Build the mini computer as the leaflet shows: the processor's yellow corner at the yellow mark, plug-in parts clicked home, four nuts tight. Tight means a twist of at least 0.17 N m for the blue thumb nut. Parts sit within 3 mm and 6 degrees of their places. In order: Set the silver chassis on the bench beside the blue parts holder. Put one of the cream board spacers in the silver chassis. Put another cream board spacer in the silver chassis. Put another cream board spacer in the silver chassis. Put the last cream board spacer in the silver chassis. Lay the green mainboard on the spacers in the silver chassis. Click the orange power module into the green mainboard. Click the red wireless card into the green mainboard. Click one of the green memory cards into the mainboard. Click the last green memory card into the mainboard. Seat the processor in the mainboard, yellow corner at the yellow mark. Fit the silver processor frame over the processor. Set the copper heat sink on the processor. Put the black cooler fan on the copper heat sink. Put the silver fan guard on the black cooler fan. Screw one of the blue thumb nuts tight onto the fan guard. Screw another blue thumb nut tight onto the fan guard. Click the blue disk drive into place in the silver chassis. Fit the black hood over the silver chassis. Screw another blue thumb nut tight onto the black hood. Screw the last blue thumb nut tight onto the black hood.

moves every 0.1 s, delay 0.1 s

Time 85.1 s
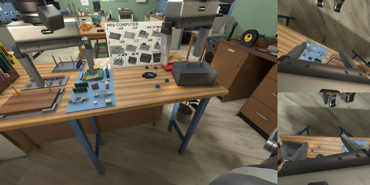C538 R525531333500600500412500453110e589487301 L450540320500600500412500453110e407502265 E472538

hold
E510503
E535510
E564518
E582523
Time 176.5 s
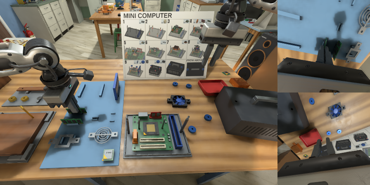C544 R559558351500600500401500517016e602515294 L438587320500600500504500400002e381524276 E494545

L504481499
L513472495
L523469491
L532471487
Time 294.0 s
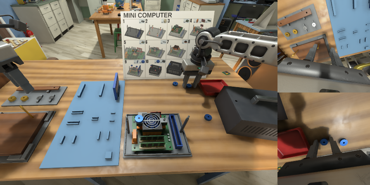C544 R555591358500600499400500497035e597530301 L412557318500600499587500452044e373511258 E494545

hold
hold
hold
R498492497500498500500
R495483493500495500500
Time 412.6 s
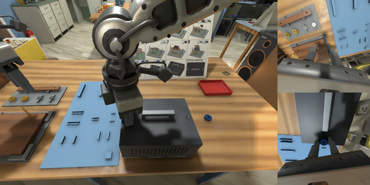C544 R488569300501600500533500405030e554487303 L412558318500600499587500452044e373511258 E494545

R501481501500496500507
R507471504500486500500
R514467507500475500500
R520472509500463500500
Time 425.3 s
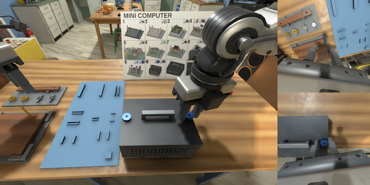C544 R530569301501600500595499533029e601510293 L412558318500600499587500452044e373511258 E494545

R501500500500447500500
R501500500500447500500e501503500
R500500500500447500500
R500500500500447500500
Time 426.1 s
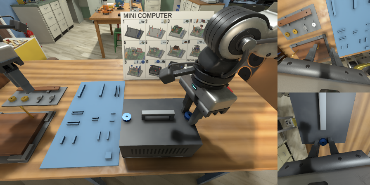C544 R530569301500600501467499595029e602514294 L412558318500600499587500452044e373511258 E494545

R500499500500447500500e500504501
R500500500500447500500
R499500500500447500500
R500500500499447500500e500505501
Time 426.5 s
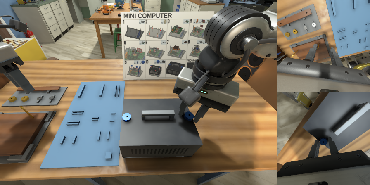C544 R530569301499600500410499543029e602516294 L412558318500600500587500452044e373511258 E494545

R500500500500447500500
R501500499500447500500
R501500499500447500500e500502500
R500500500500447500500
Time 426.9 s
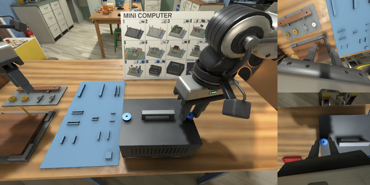C544 R530569301499600500405499467029e602519295 L412558318500600499587500452044e373511258 E494545

R500500501500450500500
R500500500500468500500
R500500500
R500500500500498500500
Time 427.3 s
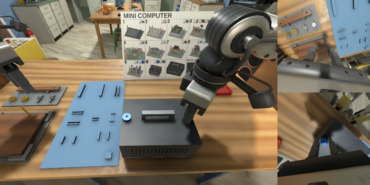C544 R531569301499600499438499421029e602520295 L412558318500600499587500452044e373511258 E494545

R500500500500500500470
hold
hold
hold
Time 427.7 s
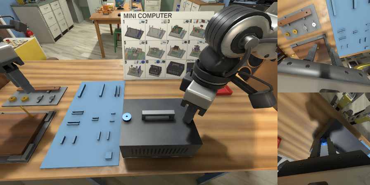C544 R530569301499600499439499421021e602520295 L412558318500600499587500452044e373512258 E494545

R501500501501504499500
R500500501500522499500
R500500501500541500500e499495499
R500500501500551500500
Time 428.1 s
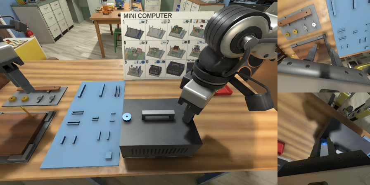C544 R530569301500600499424499436021e602520295 L412558318500600499587500452044e373511258 E494545

R500500501500554500500
R500500501500554500500e501494498
R500500501501554500500
R500500501501554500500
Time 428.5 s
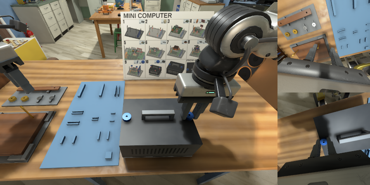C544 R530569301499600499400499508021e602518295 L412558318500600500587500452044e373511258 E494545

R500500501500554500500e499495499
R500500501500554500500
R500500501500553500500
R500500501500553500500e498493499
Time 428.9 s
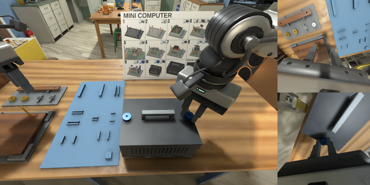C544 R530568301499600500435500576021e602516294 L412558318500600500587500452044e373511258 E494545

R500500501500554500500
R500500501500554500500
R499500501500554500500
R499499501500554500500e498492499
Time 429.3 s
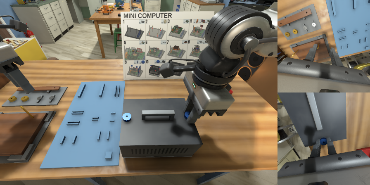C544 R531569301500600500508500600021e602514294 L412558318500600500587500452044e373511258 E494545

R499499502500553500500
R499500502500553500500
R499500502500554500500e498493499
R499500502500554500500
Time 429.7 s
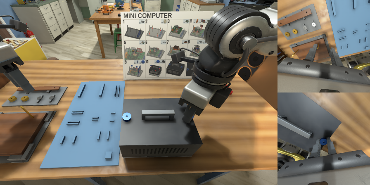C544 R530569301500600500576500565021e602512293 L412558318500600500587500452044e373511258 E494545

R499500502500554500500
R499500502500554500500
R499500502501554500500e499492498
R500500502501553500500
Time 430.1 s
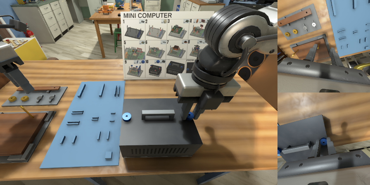C544 R531569301500600500600500492021e602509293 L412558318500600500587500452044e373511258 E494545

R500500502500553500500
R500501501500554500500
R500500501500550499500e498490498
R500500501500532499500
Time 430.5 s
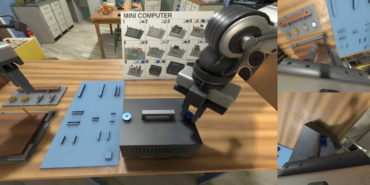C544 R531569301500600499566500425021e602507292 L412558318500600500587500452044e373511258 E494545

hold
hold
hold
R500500501500500500515
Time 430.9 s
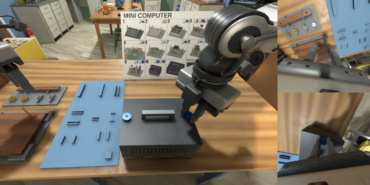C544 R530569301500600499551499414021e601505291 L412558318500600499587500452044e373511258 E494545

R500500501500500500509
hold
hold
R500500500500489500500
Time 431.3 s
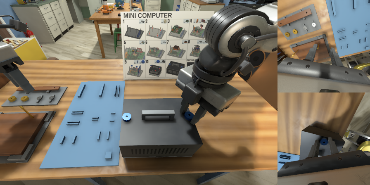C544 R530569301500600499550499414030e601505291 L412558318500600499587500452044e373511258 E494545

R500500500500468500500
R500500500500453500500
R501500500500448500500
R500500500500447500500e502503501
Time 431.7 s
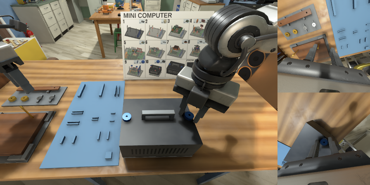C544 R530569301500600500585499448030e601507292 L412558318500600499587500452044e373511258 E494545

R500500500500447500500
R500500500501447500500
R500501500500447500500
R500500500500447500500
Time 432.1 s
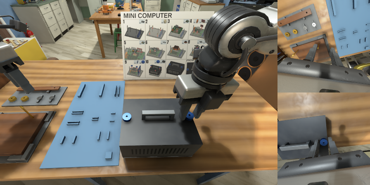C544 R531569301500600500597500523030e602509292 L412558318500600499587500452044e373511258 E494545

R500500500500447500500e501504501
R500500500500448500500
R500500500500448500500
R500500501500447500500e502503500
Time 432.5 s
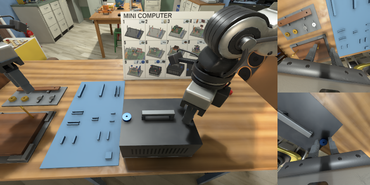C544 R530569301500600501553499585030e602512293 L412558318500600499587500452044e373511258 E494545

R500500500500447500500
R500500500500447500500
R501500500500447500500
R501500500500448500500
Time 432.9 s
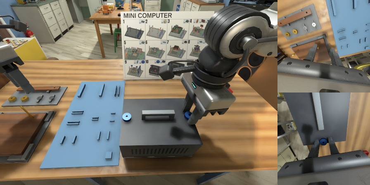C544 R530569301500600501478499598030e602514294 L412558318500600499587500452044e373511258 E494545

R500500500500448500500e501502500
R500500500500447500500
R500500500500447500500
R500500500500447500500
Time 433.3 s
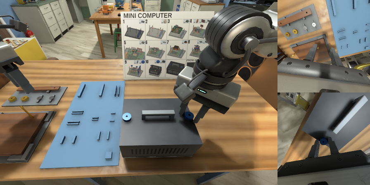C544 R531569301499600500416499554030e603516294 L412558318500600500587500452044e373511258 E494545

R500500500500447500500
R500500500500447500500e500501500
R500500500500448500500
R500500500500448500500
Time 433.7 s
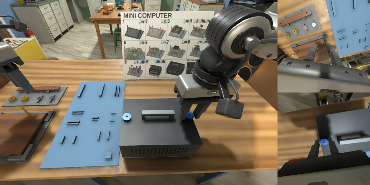C544 R531569301499600500402499480030e603518294 L412558318500600499587500452044e373511258 E494545

R500500500500447499500
R500500500500447499500
R500500499500447500500e499503501
R500500499500459500500
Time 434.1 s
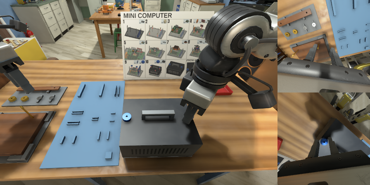C544 R531569301500600499444500417030e602520295 L412558318500600499587500452044e373511258 E494545

R500500500500480500500
hold
hold
R500500500500500500470
hold
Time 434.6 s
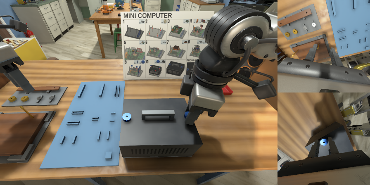C544 R531569301500600499469499405030e602521295 L412558318500600499587500452044e373511258 E494545

hold
hold
R500500501500513500500
R500500501500535500500
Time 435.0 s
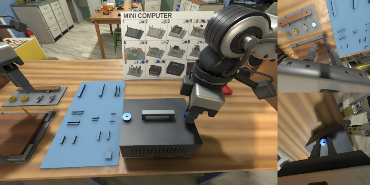C544 R531569301500600499469499405021e602521295 L412558318500600499587500452044e373511258 E494545

R500500501500551500500e501494498
R500500501500556500500
R500500501500557500500
R500500501501558500500
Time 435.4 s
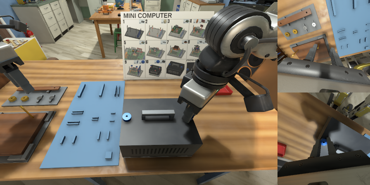C544 R531569301500600499419499441021e602519295 L412558318500600499587500452044e373511258 E494545

R500500501501558500500e501493498
R500500501500558500500
R500500501500557500500
R501500501500557500500e500494498
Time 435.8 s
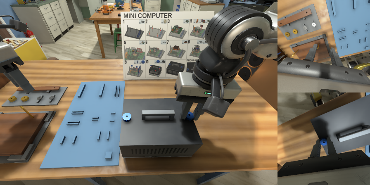C544 R530569301499600500402499521021e603517294 L412558318500600500587500452044e373511258 E494545

R501500501500558500500
R501500501500558500500
R501500501500558500500e500493498
R501500501500558500500
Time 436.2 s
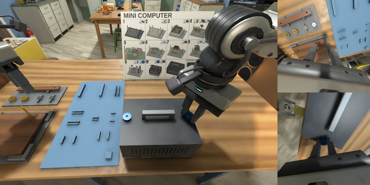C544 R530569301499600500450499587021e603515294 L412558318500600499587500452044e374511258 E494545

R501500501500557499500
R501500501500557499500
R501500501500558500500e500493498
R501500501500558500500
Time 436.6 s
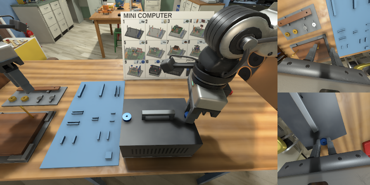C544 R530569301500600500531500595021e602513294 L412558318500600499587500452044e374511258 E494545

R501500501500558500500
R501500501500557500500e498494498
R501500501500557500500
R501500500500558500500
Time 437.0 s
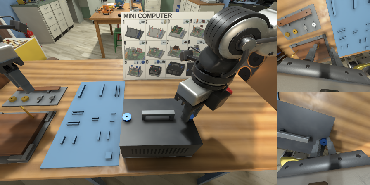C544 R531569301500600500591500541021e602510293 L412558318500600499587500452044e373512258 E494545

R501500500500558500500e500492497
R501500500500557500500
R501500500500557500500
R501500501500558500500
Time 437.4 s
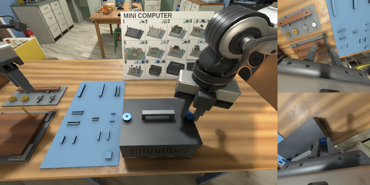C544 R531569301500600500591500459021e602508292 L412558318500600500587500452044e374511258 E494545

R501500501500545500500e499492497
R500500501500523500500
hold
hold
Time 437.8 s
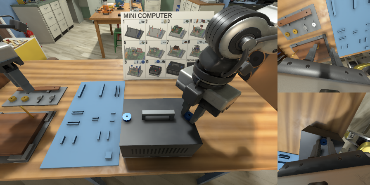C544 R531569301500600500551500414021e602505291 L412558318500600500587500452044e374511258 E494545

hold
R501500501500500500515
R501500501500500500509
hold
